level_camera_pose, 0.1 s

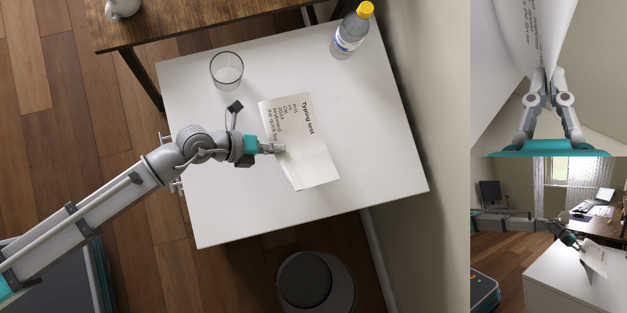R 97 940 157, 92 40 0, 39 -90 20, 2. Camera 1744, 0 99 15, 100 0 0
R524735289592540500539410520002

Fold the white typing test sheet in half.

R524737289590543500542412521012
